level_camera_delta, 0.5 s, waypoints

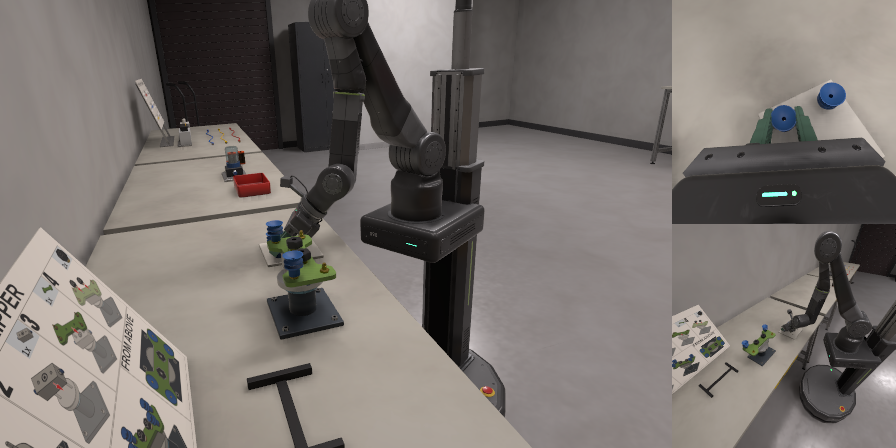R -165 429 998, -68 73 6, 7 -1 100, 30. Base. Camera 1323, -2 35 94, 100 5 0

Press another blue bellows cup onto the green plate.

R510420480500487500470 B500500500
